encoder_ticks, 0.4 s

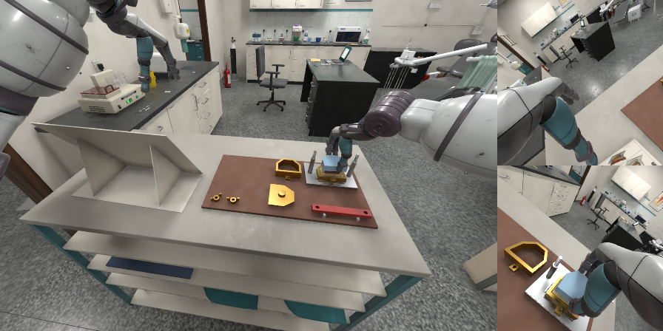R joints 120 43 -96 98 66 -57 45, 835 -117 97, 0 0 -100, 95 31 0, 60, tips 21 17 153, 29 99 154, 5 96 154. L joints 96 61 -30 100 66 -98 23, 736 460 348, 0 0 -100, -100 0 0, 119, tips 21 14 152, 30 -130 154, 6 -130 154. Torso joints 424. Camera 223 25 508, 75 22 -63, 29 -96 0
3418,2538,957,3163,2795,1401,2560,60,21,17,153,29,99,154,5,96,154,3144,2742,1708,3182,2802,932,2309,119,21,14,152,30,-130,154,6,-130,154,424

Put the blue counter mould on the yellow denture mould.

3413,2539,960,3160,2792,1401,2578,46,24,55,144,29,74,150,6,81,151,3144,2742,1708,3183,2803,931,2309,119,21,14,152,30,-130,154,6,-130,154,424
